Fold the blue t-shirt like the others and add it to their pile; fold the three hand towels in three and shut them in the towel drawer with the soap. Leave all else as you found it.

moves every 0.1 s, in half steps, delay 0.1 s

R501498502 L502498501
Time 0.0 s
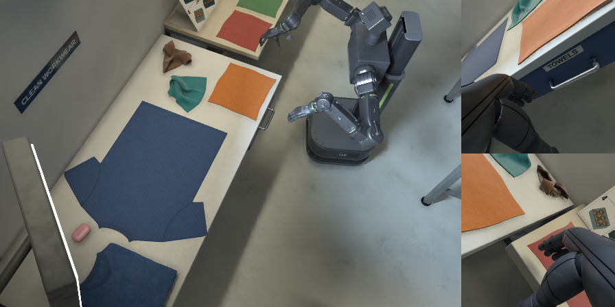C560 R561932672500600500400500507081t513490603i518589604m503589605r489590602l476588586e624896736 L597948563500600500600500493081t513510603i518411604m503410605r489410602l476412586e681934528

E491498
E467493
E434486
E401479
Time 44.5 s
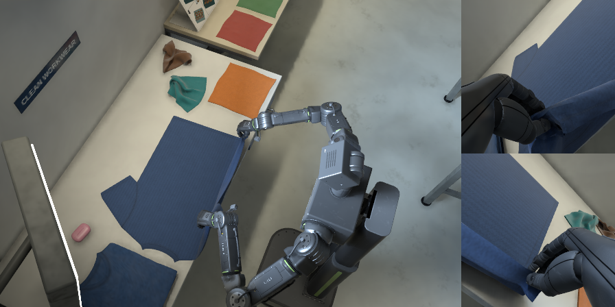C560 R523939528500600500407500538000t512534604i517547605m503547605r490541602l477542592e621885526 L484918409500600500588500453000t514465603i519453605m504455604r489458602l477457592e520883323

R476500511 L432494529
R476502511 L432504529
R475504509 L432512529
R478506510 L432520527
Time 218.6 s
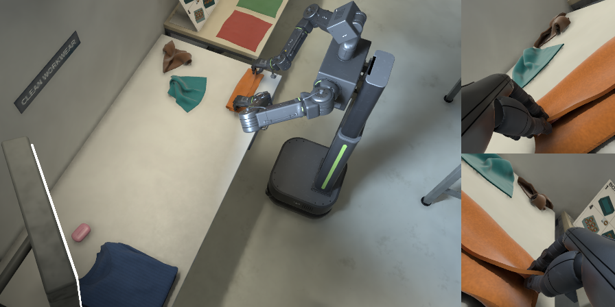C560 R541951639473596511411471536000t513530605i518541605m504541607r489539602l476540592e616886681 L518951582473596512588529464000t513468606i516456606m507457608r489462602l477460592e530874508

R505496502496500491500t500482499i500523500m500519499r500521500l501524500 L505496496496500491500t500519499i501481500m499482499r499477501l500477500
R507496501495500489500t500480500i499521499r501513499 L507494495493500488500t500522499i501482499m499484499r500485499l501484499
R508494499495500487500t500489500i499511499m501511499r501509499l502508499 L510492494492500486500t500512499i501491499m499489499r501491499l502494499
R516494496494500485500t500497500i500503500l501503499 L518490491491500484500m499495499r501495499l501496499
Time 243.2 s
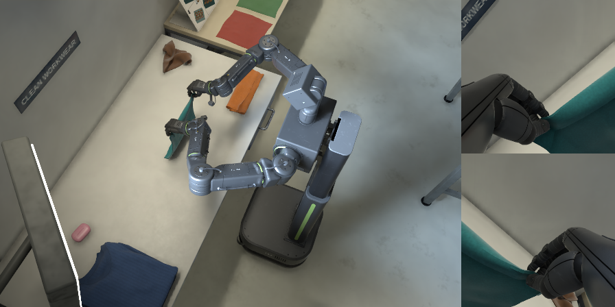C560 R463902558467593514413465535001t512533603i518547606m503546605r489540602l477542592e551859598 L444902509468594513587535464000t512465603i518453606m503454605r489460602l476458592e482845422

R560568472498500494500 L560574478498500494500
R562570471498500494500 L559572476498500494500
R564572472498500494500 L561570474498500494500
R565570474498500494500 L560566472498500494500
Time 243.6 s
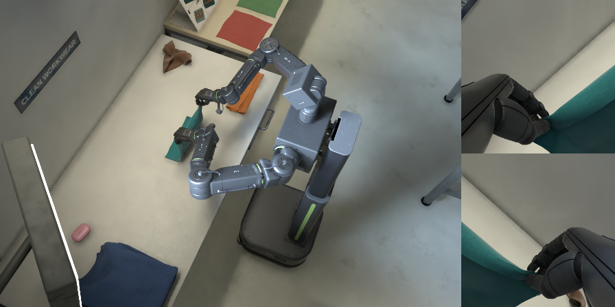C560 R472913554470595512412468536001t512533603i518547606m503546605r489540602l477542592e553864599 L453914505470595512588532464000t512465603i518453606m503454605r489460602l476458592e482851421

R564568477498500494500 L562566471498500494500
R565566478497500493500e513532501 L562566473497500493500e506536498
R565564478496500491500e513528499 L565568474496500491500e502534499
R563564475496500489500e509528496 L569566472496500489500e503534501
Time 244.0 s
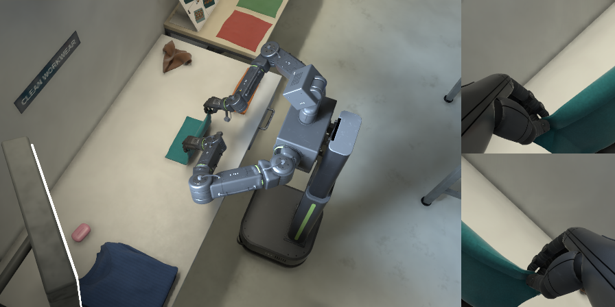C560 R482924551473596511411471536001t512533603i518547606m503546605r489540602l477542592e556871599 L462924501473596511589529464000t512465603i518453606m503454605r489460602l476458592e482858419

R563564470495500487500e500522494 L571564472495500487500e506536500
R565564468495500487500e487504490 L573562473495500487500e503536501
R567564469495500487500e473486487 L571560474495500487500e505536502
R571560472495500487500e461468483 L567556473495500487500e505532502
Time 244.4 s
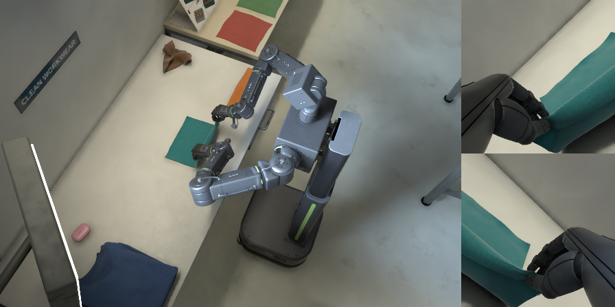C560 R492935546479597508410478537001t512533603i518547605m503546605r489540602l477542592e556874598 L473935497479597509590522463000t512465603i518453606m503454605r489460602l476458592e483863419

R572556475494500485500e452456478 L566556471494500485500
R576554474493500483500e454464476 L568554471493500483500
R574552475494500481500e462480476 L571552472493500481500
R569548474494500481500e477502481 L569548472493500481500
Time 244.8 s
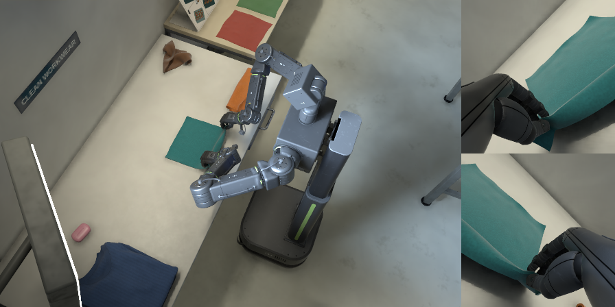C560 R504944541486599505408485537001t512533604i518547605m503546605r489540602l477542592e550869596 L484944492487599505592514463000t512466603i518453606m503454605r489460602l476458592e484869419

R560542478495500483500e487514484 L561540475493500483500
R548532481494500485500e493510492 L548530481495500487500
R536520488496500489500e493504492 L535522486496500491500
L521512494
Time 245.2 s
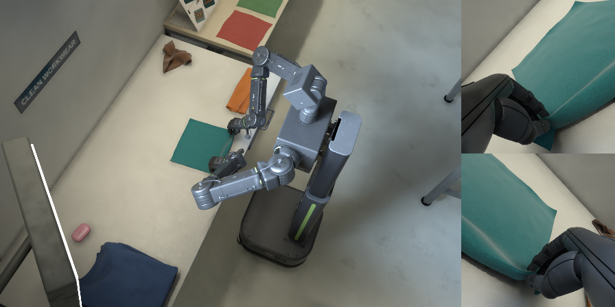C560 R513951538495600502408495538001t512533604i518547605m503546605r489540602l477542592e547870593 L493950489496600502593505462000t512466603i518453606m503454605r489460602l476458592e485873419

hold
R506500498
L504500499
hold
hold
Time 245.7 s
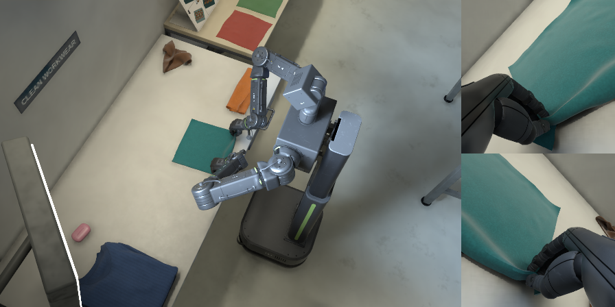C560 R515951537497600501407497538001t513533604i518547605m503546605r489540602l477542592e546870592 L495952488497600501593503462000t512466603i518453606m503454605r489460602l476458592e485874419

R502494499 L502496499
R502488499 L500490500499500498500
R500478500499500498500 L498484501
R496468501 L494476502499500496500
R488460503499498496500e501466508 L491472504499498496500
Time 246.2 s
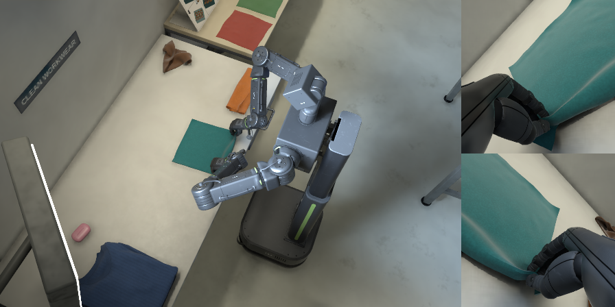C560 R515950537498600501407497538001t513533604i518547605m503546605r489540602l477542592e547869593 L495951488498600501593502462000t512466603i518453606m503454605r489460602l476458592e485874419

R484456504498498494500m501494498e499456509 L487468505498498494500
R475456508497498493500 L481468506497498493500
R470458510496496491500 L475470508496496491500
R463462510496496489500 L471472509496496491500
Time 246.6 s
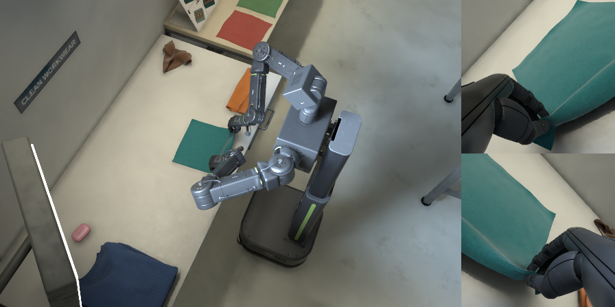C560 R512944538500600500407500537001t513533604i518546605m504546605r489540602l477542592e547863594 L493946489501600500593499463000t512466603i518453606m503454605r489460602l476458592e484870418

R460466512496496489500 L470476512496496489500
R454472514495496487500 L468480513496496489500
R453478517495494487500e499460503 L467482513495494487500
R450486520495494487500 L462486513495494487500
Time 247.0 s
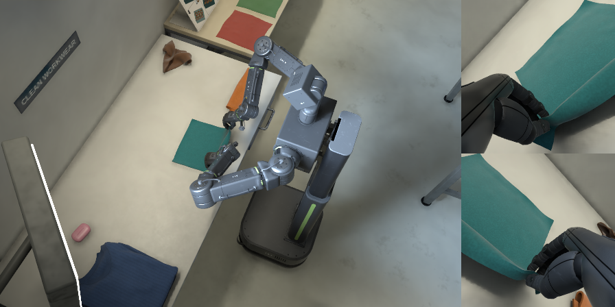C560 R506939540507600498407507535001t513533604i518546605m504545605r489540602l477542592e547857595 L488942490507600498593493465000t512466603i518453606m503454605r489460602l476458592e483866418

R448492521495494487500 L462490513494494485500e493476516
R445498520495494487500t502519492 L460496514495494487500e493480516
R446504515495494487500 L460500514497494486500e494484517
R450510514495494487500r500499500 L460506512497494486500
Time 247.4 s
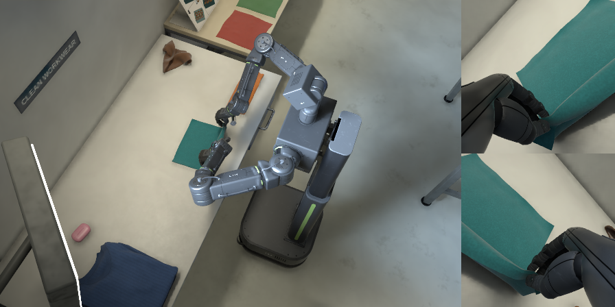C560 R498937543515599495406515531001t513533604i518546605m504545605r489540602l477542592e546852595 L483941492515599495594485469000t512466603i518454606m503454604r489460602l476458592e482862420

R453514512495496487500l500499500 L461512511497496486500
R456522513495496487500 L465518510497496486500
R458528513496496489500 L470522510497496488500
R464534512496496491500 L475526508496496491500
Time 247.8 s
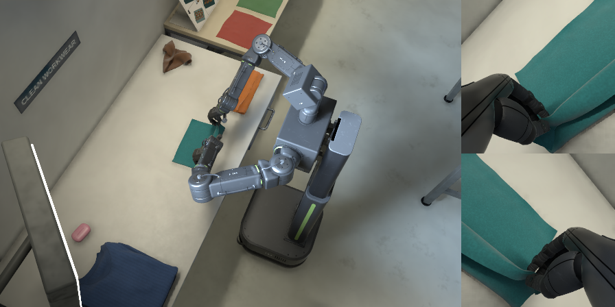C560 R490940545522597493407523528001t513533604i518546605m504545605r489539602l477541592e544852592 L476943494522597493593477471000t512466603i518454606m503454604r489460602l476458592e482861422

R472538511499496492500i499488495 L479528506497496493500
R480540510 L484530504
R486540508e484522483 L488530503499498496500
R493532503499500498500 L494524500
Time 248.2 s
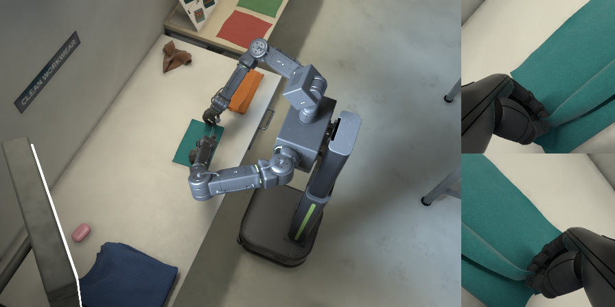C560 R485945547528596492408529526001t513532604i518546605m504545605r489539602l477541592e541855589 L473947496527596492592472474000t512466603i518454606m503455604r489460602l476458592e481863425

R496524501 L498516501
hold
L503504501
hold
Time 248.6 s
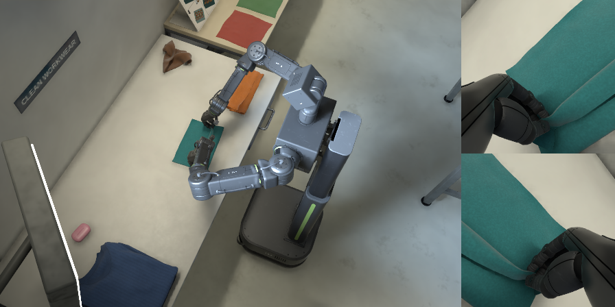C560 R484950547529595492408530526001t513532604i518546605m504545605r489539602l477541592e539858588 L471950496528596492592470474000t512466603i518454606m503455604r489460602l476458592e482865426

hold
hold
hold
Rt502516493i499491496m500497498r500503501l499503501 Lt502485494i499510496m500502499r500497500l500498500
R502500499501500504500t500501498i499503500m499508500r500509501l498510502 L502498499501500502500t501500499i500497499m500492501r500492501l498490502
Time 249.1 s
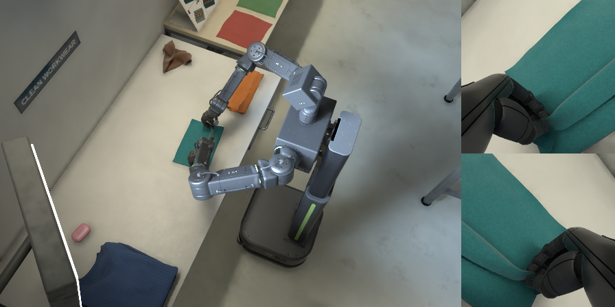C560 R484950547529595492408530526001t513532604i518546605m504545605r489539602l477541592e539858588 L472951496528596492592471474000t512466603i518454606m503455604r489460602l476458592e482866426

R501500497500500506500t500484501i500517501m499517501r499522501l499524501 L502498499502500506500t500517501i500483500m500485501r499476501l499479501
R499500498502500510500t500478501i500521500m500520500r499523500l501525499 L500496500504500509500t500523501i500479500m500481501r500478500l500478500
R499500498503500514500t500479501i500518500m500516500r501515499 L500496500505502513500t500522501i500482500m500484500r501485499
R500500500504502516500t500489500r501510499 L498496501504502516500t500511500i500492500r501491499l501491499e501500497
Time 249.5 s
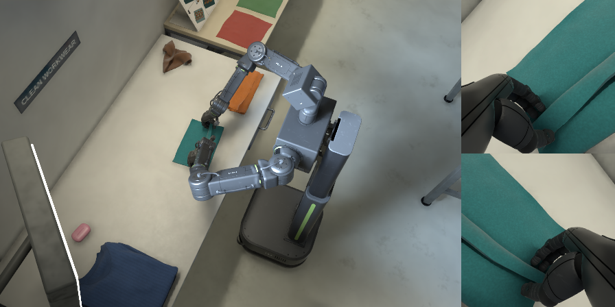C560 R484950547525596493407526526034t513517605i518563606m503563605r488561603l476565593e539858588 L471951496525596493593474474033t512482605i518436606m503438605r489438603l475436593e482866426

R500498500504502516500i500503500l501503499 L498498501504502516500m500496500l501495499
R500498500504502516500t500499500 L500498500504502516500
Rl500501500
R500500500503502507500 L501498497503500507500
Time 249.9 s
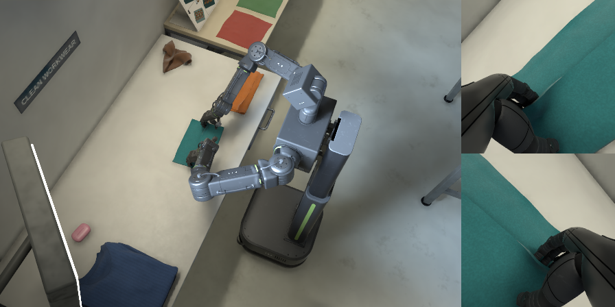C560 R483950547517598495405518527046t513510605i518568606m503568605r489568602l477570592e540859589 L471950496517598495594482472045t512489604i518432606m503432605r489432602l477430592e482866425

hold
R502498499501500504500
L500498500501500502500
hold
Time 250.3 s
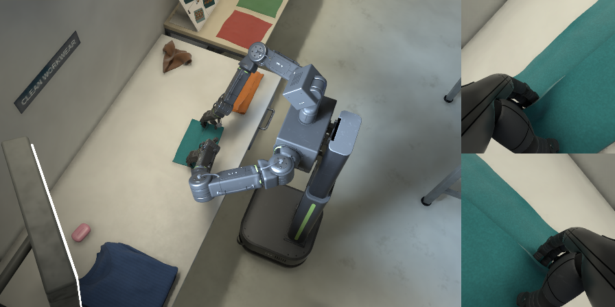C560 R483951547515599496405515528046t513510605i518568606m503568605r489568602l477570592e541860589 L470950496515599496595484472045t512489604i518432606m503432605r489431602l477430592e482867424

hold
hold
R498498501t500503500i500497500m500497500r500497500l500498500 L498498501t500496500i500503500m500503500r500503500l500503500
R493496503i500499500m500499500r500495500l500494500 L493496503i500501500m500501500r500506500l500506500
R483494507500502500500t500510499i500495500m500498500r500495500 L480494508500502500500t501489499i500505499m500503499r500506500
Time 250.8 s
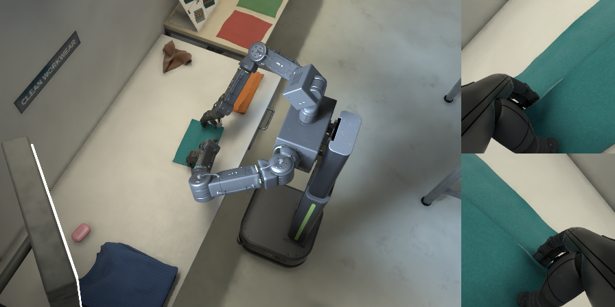C560 R483950547514599496405515528044t513511605i518567606m503567605r489567602l477569592e541860589 L470950496515599496595485472042t512488604i518433606m503433605r489433602l477432592e482867424

R472492511t500501500i500499500r500498500l500498500 L468494513t500499500i500501500m500501500r500502500l500502500
R463492515t500507499i500495499m500497499r500496500l500496500 L457492517500504500500t501492499i500506499m500503500r500504500l500504500e494486522
R455492516500502500500t500498500i500499500m500498500r500501500l500501500 L450490520501504502500t500503500i500501500m500501500r500498500l500499500e494490524
R451492518502502506500 L445490520500504506500m500501500e496492521
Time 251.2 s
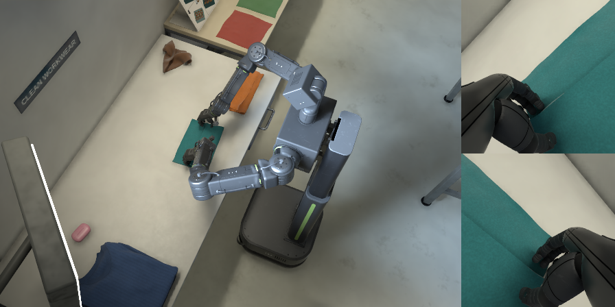C560 R478950549515599496405515529035t513517604i518563605m503565605r490562602l477564592e540860588 L465949498515599496594485471032t513481604i518437605m503435605r489438602l477437592e482866426

R451494518503502512500 L445490518503502512500i500498500e496498523
R451494518505502517500 L445492518505500517500
R451492518506502519500e490510487 L446492515506500521500
R454492514506502521500e490510487 L450492514506500521500
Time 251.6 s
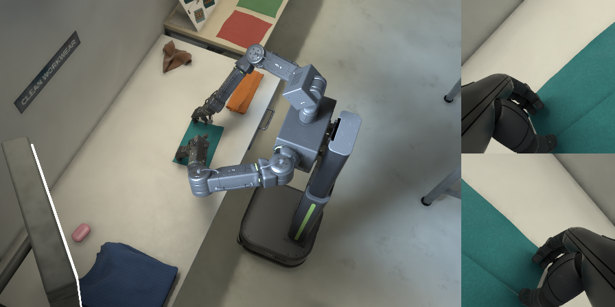C560 R470949552509600497405510530037t513515604i518564606m503564605r489564602l477566592e538860586 L455948501509600497595491470036t513485604i518436605m503436605r489435602l477434592e481865429

R458492513506500519500 L456492513507500519500
R469494508504500516500 L466492512506500515500
R479494506504500511500 L477494507504500511500
R490496502 L489496504
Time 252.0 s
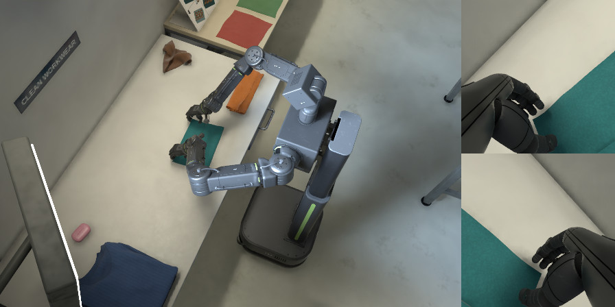C560 R463948554500600500405500530037t513515604i518564606m503564605r489564602l477566592e537862584 L448947504500600500595500469036t513485604i518436605m503436605r489435602l477434592e481866430

R496496501501500504500
R500498500
L500500500
hold
hold
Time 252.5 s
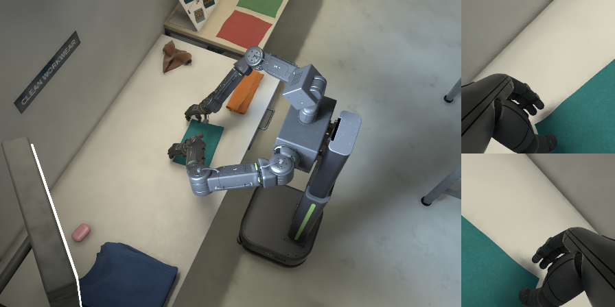C560 R461948554498600501405498530037t513515604i518564606m503564605r489564602l477566592e537862584 L447947504498600501595503469036t513485604i518436605m503436605r489435602l477434592e481866431

R502500499i500499500r500499500l500499500 L499502498t500499500i500501500m500502500r500502500l500501500
R501502497t500505500i500496500m500499500 L497506499t500495500i500502500m500501500
R499510498499500498500t500501500i500499500m500498500 L495514498499500498500t500499500i500501500m500501500
R499516498t500507499i500496499 L492520497t500494500i500503500m500501500
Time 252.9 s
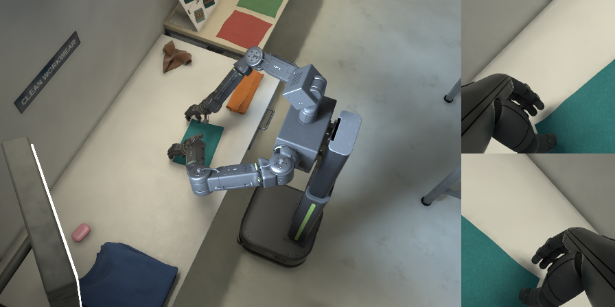C560 R461948554498600501405498530034t513517604i518562606m503564605r490563602l477565592e537862584 L446948504498600501595503469033t513482604i518437605m503437605r489437602l477435592e481866431

R500522500499500496500t500499500i500501500 L490524496t500502500i500500501
R500524500 L490526496497500499500
R501520502 L492520497i500499500
R501514502499500498500 L495514498499500498500
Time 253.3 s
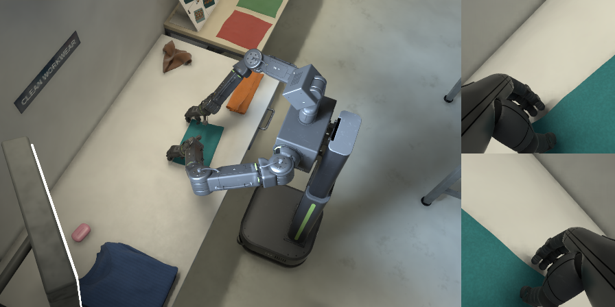C560 R461951554499600500405499530033t513517604i518562606m503562605r490563602l477565592e536864583 L444952503499600500595501469033t513483604i518437606m503438605r489437602l477435592e481869432

hold
L500502500
R502500499
hold
hold
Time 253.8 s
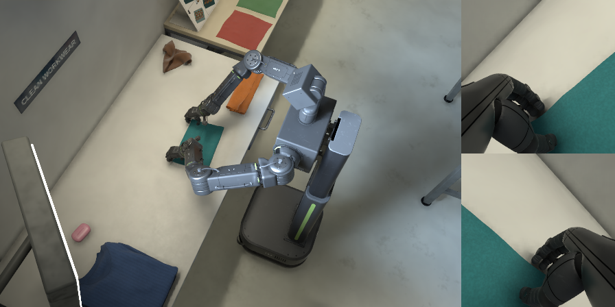C560 R461953555500600500405500530034t513516604i518562606m503562605r490563602l477565592e536866582 L444953503500600500595500469034t513484604i518438605m503438605r489437602l477435592e482870433

hold
R502502499 L502500499
L502502499
R502504499 L502504499
R502504499 L502506499
R502506499 L502506499
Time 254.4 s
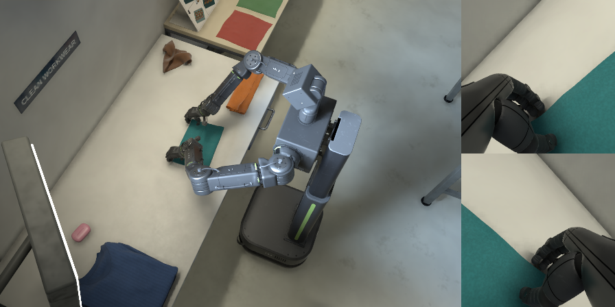C560 R461953554500600500405500530034t513516604i518562606m503562605r490563602l477565592e536866582 L444954503500600500595500469034t513484604i518438605m503438605r489437602l477435592e482870433

R502506499 L504506499
R503506501 L504506499t500500501
R503506501
hold
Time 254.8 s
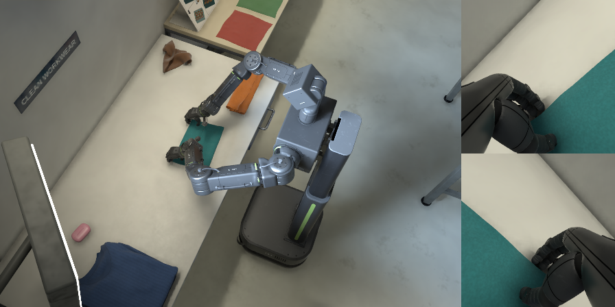C560 R461954554500600500405500530034t513516604i518562606m503562605r490563602l477565592e536867582 L444954503500600500595500469034t513484604i518438605m503438605r489437602l477435592e482870433

hold
Rt500499501
R502504499
hold
Rt500498500
Rt500502500i500496500m500497500r500497500l500498500 Lt500498500i500503500m500502500r500503500l500503500
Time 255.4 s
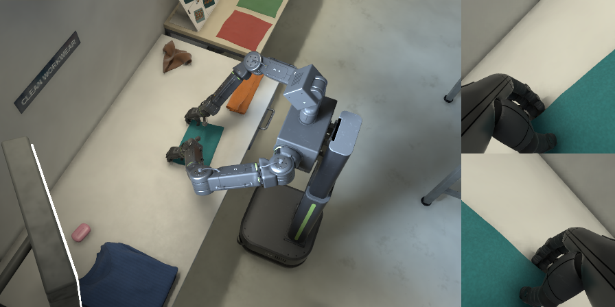C560 R461954554500600500405500530033t513517605i518562606m503562605r490563602l477565592e535867581 L444954503500600500595500469033t512483605i518438605m503438605r489437602l477435592e482870433

Rt500505500i500494500m500495500r500495500l500495500 Lt500495500i500505500m500505500r500506500l500505500
Rm500495500r500495500 L502504499i500505500
R501502502r500496500l500495500 Lt500497500i500502500m500502500r500504500l500504500
Rt501508499i500495499r500493500l500492500 Lt501491498i500504499m500501499r500505500l500506500
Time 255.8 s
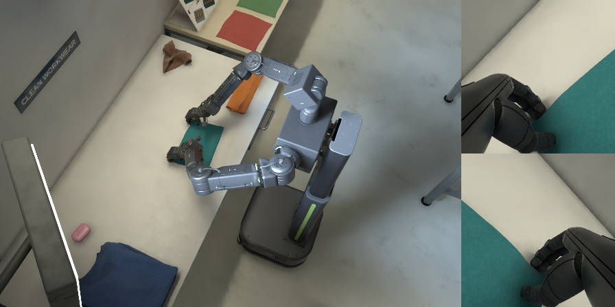C560 R461954554500600500405500530026t512519605i518557606m503557605r490558602l477561592e535867581 L444954503500600500595500469027t512481605i518442605m503442605r489442602l476440592e482870433

Rt502516496i500491498m500496499r500493500 L499504498t502483496i499508498m500504499r500505500
Rt502521493i499488496m500494498r500494500l500494500 Lt502478493i499511497m500505498
R502502499t501514496i499492498m500495499r500496500 Lm500505499l501502500
Rt500503500i500497500m500498500r500497500l500497500 Lt501492498m500504500r500502500l501503500
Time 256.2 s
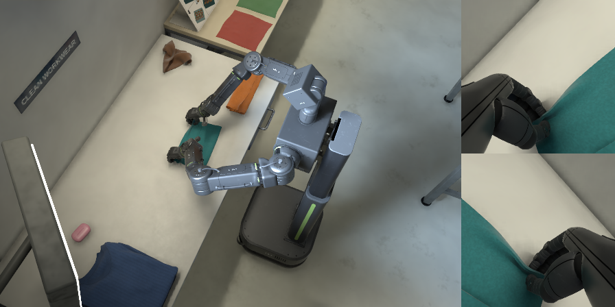C560 R461955555500600500405501530005t514534601i517549604m503553604r489551602l477553592e535867581 L444955503500600500595500469005t514466601i517450603m503446604r489447602l476445592e482871433

Rt500498501i500499500 Lt500499500i500502500m500502500r500502500
Rt500497501i500498500r500497500l500497500 Lt500501501i500501500m500501500r500503500l500503500
Rt500497501i500499500 Lt499503501i500501500m500501500r500503500
Rt500500501i500498500m500499501 Lt500500501i500502500l500502500
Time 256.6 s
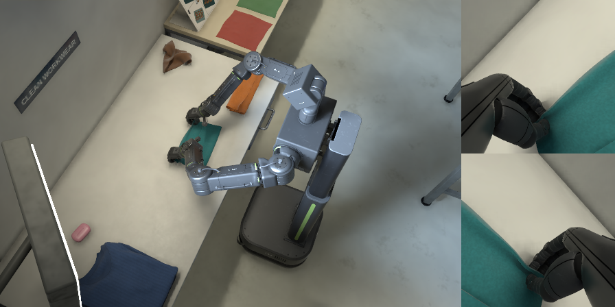C560 R461955554500600500405500530006t513532602i517549604m503552604r489548603l476549592e536867582 L444955503500600500595500469005t514466602i517449604m503447604r489450603l477449592e482871433

R503502501t500507498i500494498m500497499 Lt500493498i500506499m500503500
Rt501514495i500491497m500495499r500499500l500499500 L502502499t501489496i500508498m500504499
Rt501513495r500498500l500498500 Lt501488495i500509497m500505498r500502500l500502500
R502502499t501510496 Lt501488495m500505498
Rt500508497i499493498r500498500l500498500
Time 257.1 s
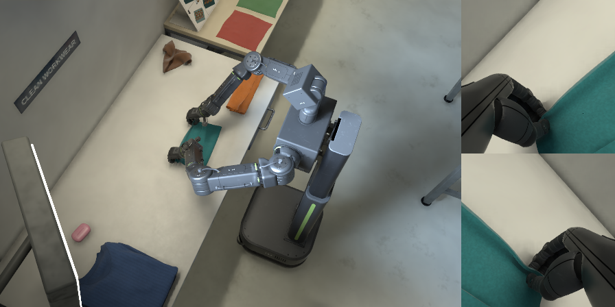C560 R461955554500600500405500530002t514534602i518548605m503549604r489546603l476547592e536867582 L444955503500600500595501469003t514465602i517451604m503450604r489452603l477451592e482871433

Rt500504499i499495499m500499500 L503504501m500504499l500501500
R502504499t500501500i499496499r500498499 Lt500491497i500508498r500501500
Rt500500501l500499500 L502502499t500492497i500507498m500503499l500501500
Rt500499500i500497499 Lt500494498i500506498r500501500l500501500
Rt500498501r500499500 Lt500496499i500505499m501502500r500501500l500501500
R503502501i500498500 L502504499t499499500i500503499m501501500l500501500
Rm500500501 Lt499501501i500503500
Rt499497501 Lt499502501i499502500m500501500r500501500
Rr500499500l501499500
R502504499t499498501 Lt499502501l500501500
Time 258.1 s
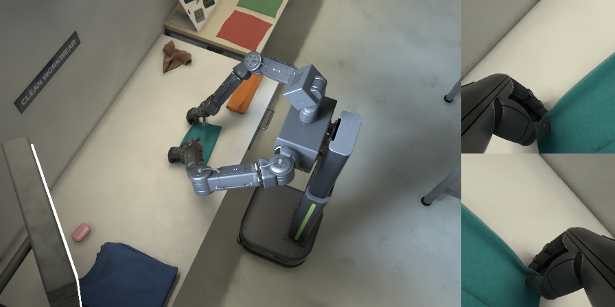C560 R461955554500600500405500530004t513532604i517548606m503549606r489543602l477544592e536867581 L444955503499600500595501470004t514466603i517451606m504450605r489455603l477454592e482871433

Lt499503501
Rr500499500l500499500 Lr500501500
hold
Ri500497499m500499499 Li500501500
Rt500503499i500495499m500498499 Lt500499500i500503499m500502500
Rt501509497i500492498m500496499 L502504499t500492498i500507498m500504499
Rt502516494i499488496m500495498 Lt501485494i500511496m500506498
R503502501t502518493i499487495m501494498r500499500l500499500 L502502499t501484493i500512495l500501500
Rt502518492 Lt501484493m500506498r500501499
